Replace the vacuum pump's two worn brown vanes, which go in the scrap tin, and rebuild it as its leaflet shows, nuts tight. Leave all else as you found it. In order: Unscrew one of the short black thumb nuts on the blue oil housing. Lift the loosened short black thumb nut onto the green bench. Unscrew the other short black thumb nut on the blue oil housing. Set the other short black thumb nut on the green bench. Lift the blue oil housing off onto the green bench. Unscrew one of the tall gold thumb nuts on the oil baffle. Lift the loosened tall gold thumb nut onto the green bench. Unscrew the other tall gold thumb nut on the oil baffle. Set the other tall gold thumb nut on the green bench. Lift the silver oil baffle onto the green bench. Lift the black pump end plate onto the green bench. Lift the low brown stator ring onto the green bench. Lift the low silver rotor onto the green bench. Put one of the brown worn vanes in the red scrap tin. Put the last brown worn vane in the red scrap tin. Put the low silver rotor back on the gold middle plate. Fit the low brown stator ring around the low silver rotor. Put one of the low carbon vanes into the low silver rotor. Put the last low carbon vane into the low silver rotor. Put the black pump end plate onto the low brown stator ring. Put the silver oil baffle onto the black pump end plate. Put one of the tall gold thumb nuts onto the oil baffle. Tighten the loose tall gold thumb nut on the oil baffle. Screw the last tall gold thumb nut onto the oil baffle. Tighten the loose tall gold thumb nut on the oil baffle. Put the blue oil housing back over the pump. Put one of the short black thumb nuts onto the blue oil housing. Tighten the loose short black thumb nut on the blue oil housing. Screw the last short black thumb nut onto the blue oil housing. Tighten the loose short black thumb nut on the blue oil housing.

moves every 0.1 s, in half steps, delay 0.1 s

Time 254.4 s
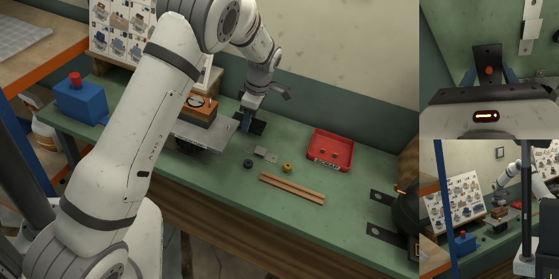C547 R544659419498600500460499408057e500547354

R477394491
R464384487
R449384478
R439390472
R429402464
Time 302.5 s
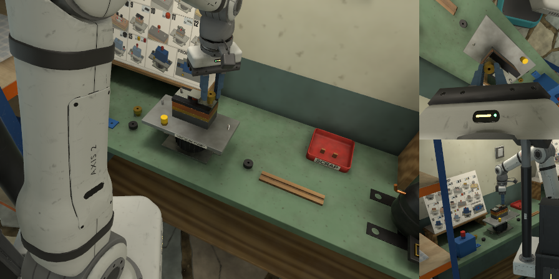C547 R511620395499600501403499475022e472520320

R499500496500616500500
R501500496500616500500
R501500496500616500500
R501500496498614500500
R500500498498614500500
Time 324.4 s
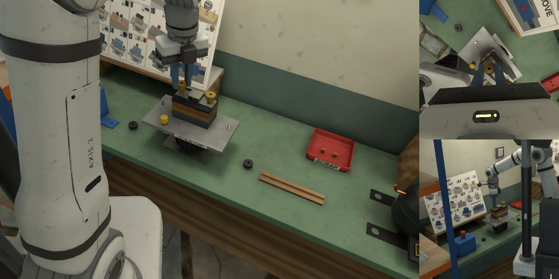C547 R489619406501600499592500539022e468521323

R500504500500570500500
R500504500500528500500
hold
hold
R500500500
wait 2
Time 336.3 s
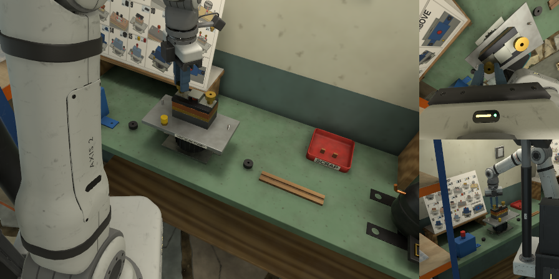C547 R492620407499600499542499409022e468521323

R500500500500614500500
R500502500500616500500
R500500500500616500500
R500500500500616500500
R500500500500616500500
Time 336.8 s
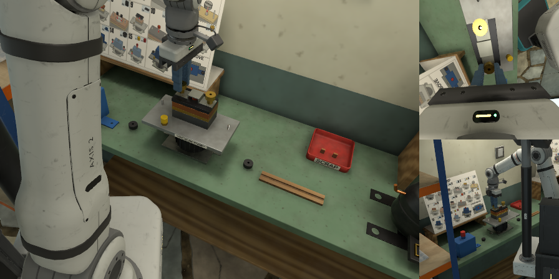C547 R494620405498600500442499419022e468521323

R500500500500616500500
R500500500500614500500
R500500500500614500500
R500500500500616500500
R500498500500616500500
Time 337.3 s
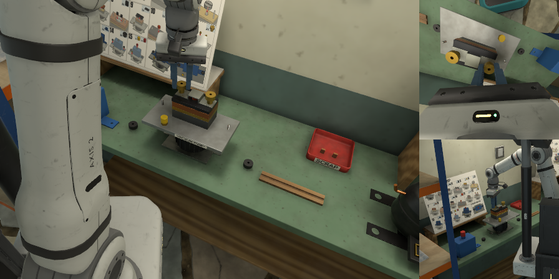C547 R492620402499600502401499510022e468521323

R500498500500616500500
R500498502500616500500
R500498502500614500500
R500498502500614500500
R500498502500616500500
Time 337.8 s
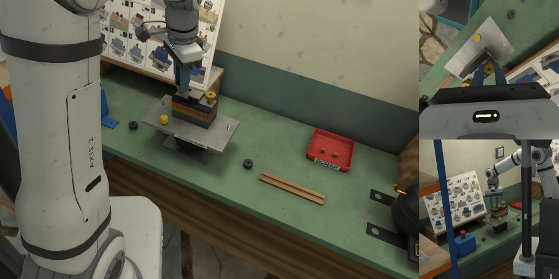C547 R490620402501600501460499592022e468521323

R500498502500616500500
R500496500500616500500
R500496500500616500500
R500496500500616500500
R500498500500614500500
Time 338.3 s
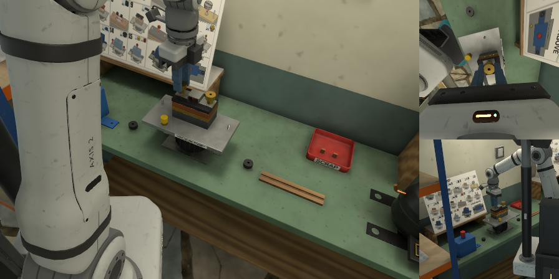C547 R488620405502600500561499579022e468521323

R500498500500614500500
R500498500500608500500
R500498500500570500500
hold
hold
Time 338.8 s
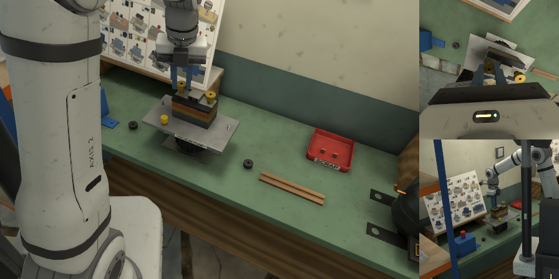C547 R489620407501600499600499500022e468521323

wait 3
R500496500
hold
hold
R500496500500500500514
R500496500500500500509
hold
hold
R500500500500476500500
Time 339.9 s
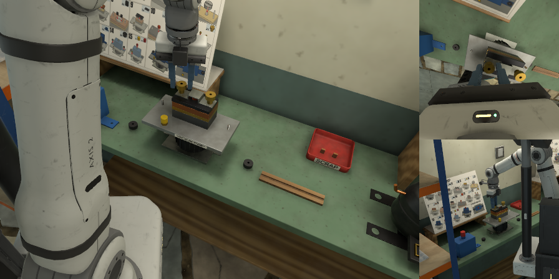C547 R490619407501600499600499498031e468521323

R500500500500430500500
R500500500500396500500
R500502500500386500500
R500502500500386500500
R500500500500386500500
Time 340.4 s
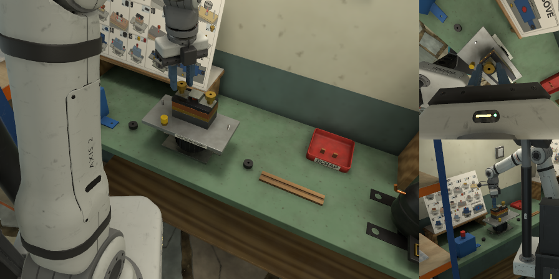C547 R489619405501600499581499559031e468521323

R500500500500384500500
R500500500498384500500
R502502500498384500500
R502500500500384500500
R500500498500386500500
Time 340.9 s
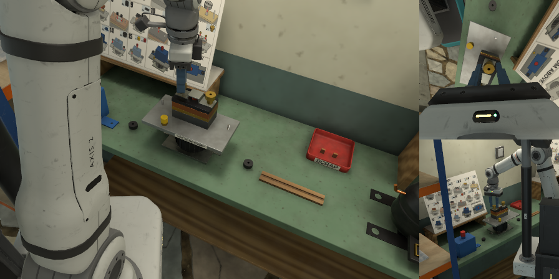C547 R489620403501600500489500599031e468521323

R500498498500386500500
R498500500500384500500
R500500500500384500500
R500500500500384500500
R500500500500386500500
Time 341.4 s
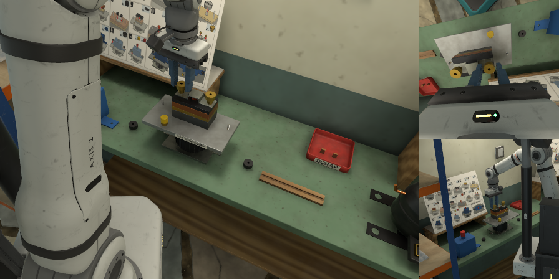C547 R492620402500600502408500539031e468521323

R500500500500386500500
R500500500500384500500
R500500500500384500500
R500498500500384500500
R500498500500386500500
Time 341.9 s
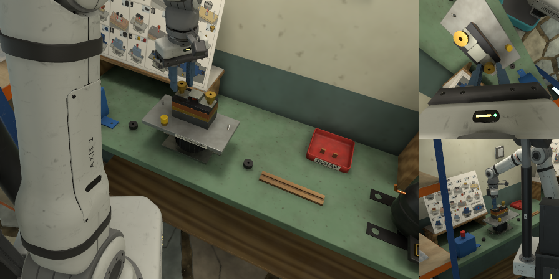C547 R494620404499600501421499439031e468521323

R499500502500386500500
R500500502500384500500
R500500500500384500500
R501498498502386500500
R500500498502386500500
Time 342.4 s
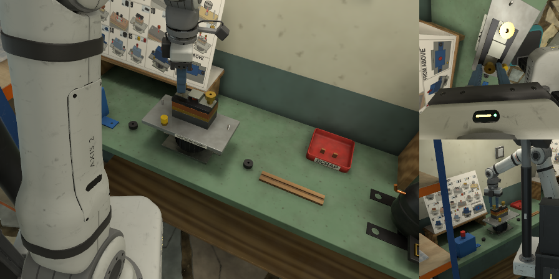C547 R493620407498600499514499401031e468521323

R500500500500410500486
R500500500500454500500
hold
R500500500
hold
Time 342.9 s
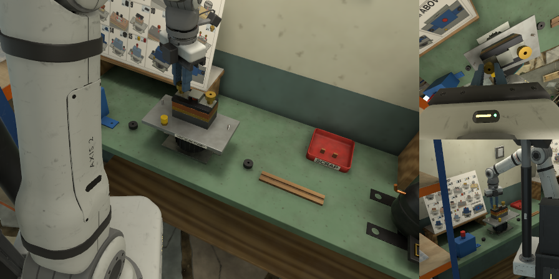C547 R492620407499600499569500428023e468521323

R500500500500500500500
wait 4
R500502500
hold
hold
R500502500500548500500
R500502500500594500500
R500502500500614500500
R498502500500616500500
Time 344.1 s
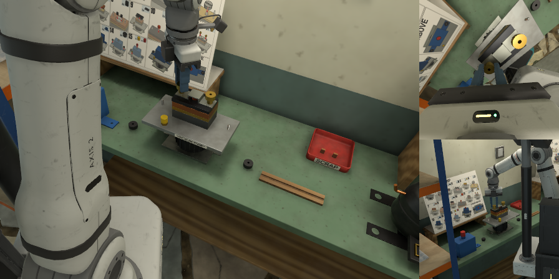C547 R493620407499600499533500406022e468521323

R498502500500616500500
R498502500500616500500
R498502500500618500500
R498502500500618500500
R498502500500616500500
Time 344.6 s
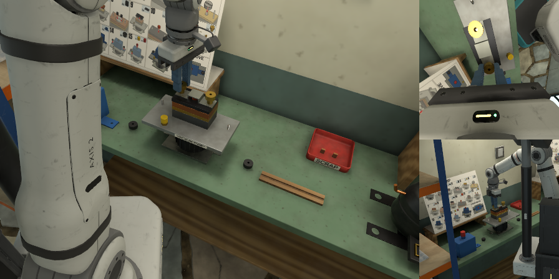C547 R494620404499600501434500425022e468521323

R500502500500616500500
R500500500500616500500
R500500500500618500500
R500500500500616500500
R500500500500616500500
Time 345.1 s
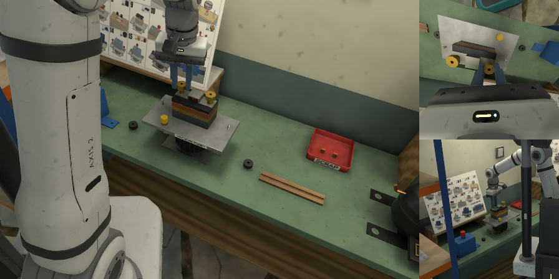C547 R492620402500600501402500521022e468521323

R500500500500616500500
R500500500500616500500
R500500500500614500500
R500502500500614500500
R500502498500616500500
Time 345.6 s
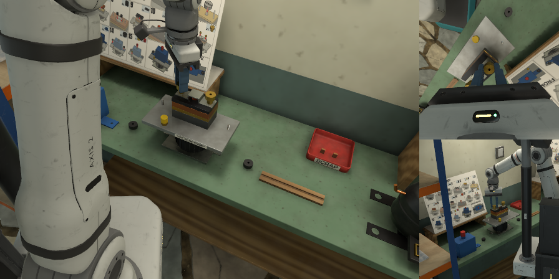C547 R489620402501600501470500595022e468521323

R500502498500616500500
R500502498500616500500
R500502498500616500500
R500502498500614500500
R500502498500614500500
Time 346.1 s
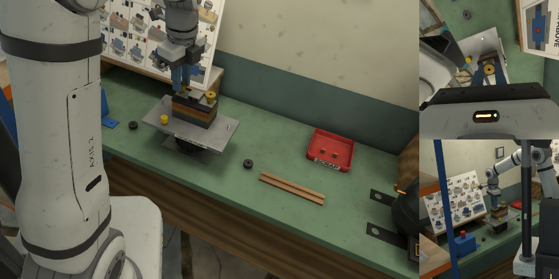C547 R488620405501600499569500573022e468521323

R500502498500616500500
R500502500500608500500
R500500500500568500500
R500500498500526500500
hold
